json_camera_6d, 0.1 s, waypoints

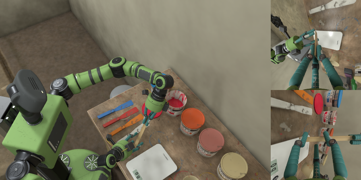R 4 250 1245, 55 -24 80, -11 -97 -22, 51. L 52 154 1194, -33 82 47, 54 -24 81, 7. Camera 1295, -2 -57 -82
{"right": {"position": [0.004, 0.250, 1.245], "rotation": [-0.828, -0.033, 0.559, -0.107, -0.970, -0.217], "gripper": 0.051}, "left": {"position": [0.052, 0.154, 1.194], "rotation": [-0.776, -0.514, 0.365, 0.540, -0.243, 0.806], "gripper": 0.007}}

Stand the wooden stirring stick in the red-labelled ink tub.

{"right": {"position": [0.004, 0.250, 1.244], "rotation": [-0.829, -0.037, 0.557, -0.105, -0.970, -0.219], "gripper": 0.051}, "left": {"position": [0.053, 0.151, 1.193], "rotation": [-0.772, -0.513, 0.374, 0.546, -0.237, 0.803], "gripper": 0.000}}
